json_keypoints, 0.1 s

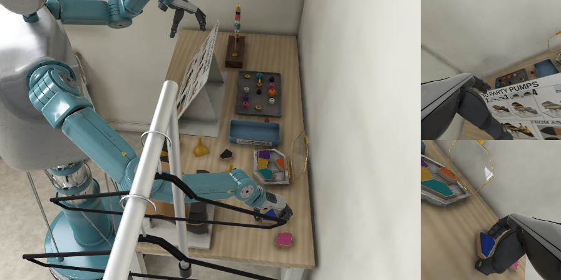R 539 -553 17, 0 0 -100, 94 -35 0, 61, tips 15 9 124, 21 85 125, 4 85 125. L 532 60 345, 0 0 -100, -100 0 0, 96, tips 15 12 123, 21 -106 124, 4 -106 125. Base. Camera 81 -1089 1064, 30 63 -72, 91 -42 0
{"right": {"points": [538.9, -552.6, 137.0, 501.0, -538.8, 17.0, 576.7, -566.7, 17.0], "thumb": [15.1, 9.1, 124.0], "index": [21.4, 85.0, 125.2], "middle": [4.4, 84.7, 125.5]}, "left": {"points": [532.1, 59.8, 464.7, 474.2, 59.9, 344.6, 590.2, 59.9, 344.7], "thumb": [15.2, 12.0, 123.1], "index": [21.2, -105.6, 124.2], "middle": [4.1, -106.2, 125.3]}, "base": [0.0, 0.0, 0.000]}

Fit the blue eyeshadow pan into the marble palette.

{"right": {"points": [539.1, -553.2, 137.0, 507.9, -542.3, 17.0, 570.2, -564.5, 17.0], "thumb": [15.1, 19.6, 124.0], "index": [21.4, 76.0, 125.2], "middle": [4.4, 76.2, 125.5]}, "left": {"points": [532.3, 59.7, 464.4, 474.4, 59.8, 344.4, 590.4, 59.8, 344.5]}, "base": [0.1, -0.1, 0.000]}
